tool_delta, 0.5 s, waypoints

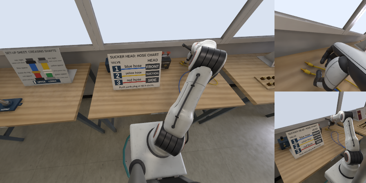R 523 613 797, -4 98 21, 73 -11 68, 14, tips 24 42 154, 24 92 156, 9 62 105, -14 57 94, -30 56 84. Base. Camera 1518, 0 83 56, 100 0 0

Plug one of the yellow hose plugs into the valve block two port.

R519488547490496500501t500500500i500500500m500500500r500500500l500500500 B500500500
